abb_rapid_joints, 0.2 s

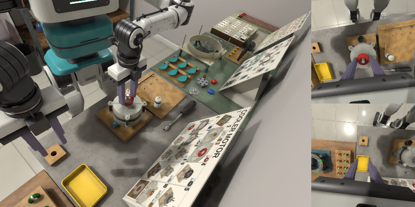R joints 102 47 -96 85 98 -94 30, 521 -287 200, 0 0 -100, -13 99 0, 39. L joints 88 11 -85 88 88 -94 88, 445 -7 143, 0 0 -100, -19 98 0, 47. Torso joints 372. Base. Camera 815 -254 654, -43 48 -76, 62 77 13
T_ROB_R: MoveAbsJ [102.4,46.9,-95.9,84.5,98.1,-93.8,30.0], vmax, fine, tool0;
T_ROB_R: g_MoveTo 39.5;
T_ROB_L: MoveAbsJ [87.9,11.0,-85.0,87.9,87.9,-94.3,87.8], vmax, fine, tool0;
T_ROB_L: g_MoveTo 47.4;
Set_torso [372.4];
Set_base [0.0,0.0,0.0];

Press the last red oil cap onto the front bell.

T_ROB_L: MoveAbsJ [87.6,11.2,-85.2,88.1,87.7,-94.1,87.8], vmax, fine, tool0;
T_ROB_L: g_MoveTo 37.6;
Set_base [-0.1,0.1,0.0];
